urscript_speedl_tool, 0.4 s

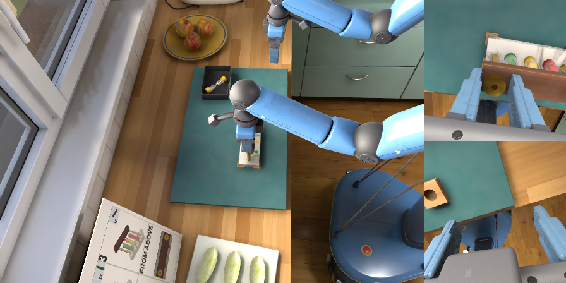R 120 919 926, 0 100 0, 26 0 97, 94. L 3 925 561, 0 100 0, 13 0 99, 35. Camera 1066, -9 85 52, 99 11 0

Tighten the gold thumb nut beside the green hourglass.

speedl(in_tool([0.000, 0.000, 0.000, 0.00, 0.00, 0.00]), a=5) # right
rq_move(0) # right
speedl(in_tool([0.000, 0.000, 0.000, 0.00, 0.00, -0.17]), a=5) # left
rq_move(161) # left
